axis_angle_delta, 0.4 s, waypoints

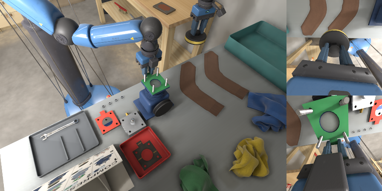R 587 -8 1040, -5 3 -100, -47 -88 0, 23. L 688 299 1107, 0 0 -100, -60 -80 0, 36. Base. Camera 830 -452 1589, -29 49 -82, 86 51 0

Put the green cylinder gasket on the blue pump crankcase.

right position: 0.1 0.0 -0.6; rotation: 0.30 -0.95 -0.07 0.4; gripper: 0.0
left position: 0.0 0.0 0.0; rotation: -0.49 -0.85 0.18 0.1; gripper: 0.0
base: 0.0 0.0 0.0
